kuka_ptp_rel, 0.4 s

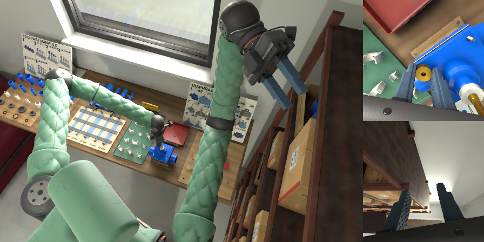R joints 86 -10 -2 106 40 90 73, 423 -306 1091, -63 -76 -13, 4 -20 98, 40. L joints 90 41 -125 112 -105 57 -151, 655 186 116, 0 0 -100, -71 -71 0, 23. Torso joints 843. Base. Camera 46 -250 1482, 49 23 -84, 44 -90 1

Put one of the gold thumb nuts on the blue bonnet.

L: PTP_REL {A1 -0.02, A2 -0.06, A3 -0.02, A4 0.25, A5 -0.65, A6 0.17, A7 0.96}
L: GRIP(38.3)
